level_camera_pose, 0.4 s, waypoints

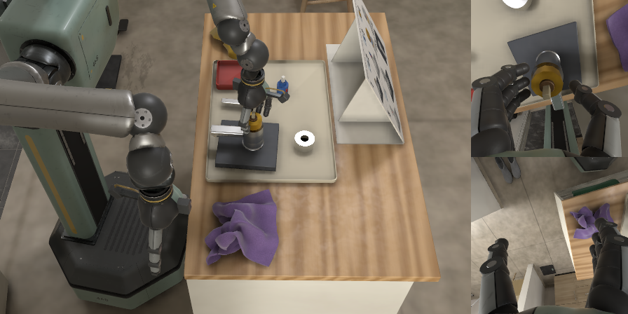R -156 987 558, 0 100 0, 21 0 98, 126, tips 0 -75 145, 23 74 147, 0 74 147, -23 74 147. L 22 1171 1009, 0 100 0, -42 0 -91, 61, tips 0 40 144, 23 -38 146, 0 -38 146, -23 -38 146. Base. Camera 1301, -2 80 60, 100 2 0
R461747389500600500521500598126t500500500i500500500m500500500r500500500 L505793502500600500458500409061t500500500i500500500m500500500r500500500 B500500500

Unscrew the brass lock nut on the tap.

L505793503500600500405500470044t500490500i500510500m500510500r500510500
